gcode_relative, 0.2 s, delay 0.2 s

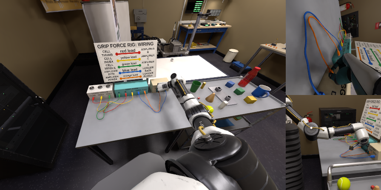R 553 -497 49, 59 -15 -79, 25 97 1, 0, tips 17 39 124, 17 59 126, 7 45 63, -10 43 56, -22 42 51. Base. Camera 64 -44 650, 61 -35 -71, -50 -87 0

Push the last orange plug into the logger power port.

G91 G1 X2.0 Y-0.7 Z0.7 A-0.2 B0.2 C0.0 S0.0
M100 (thumb) 0.3 1.2 -1.4
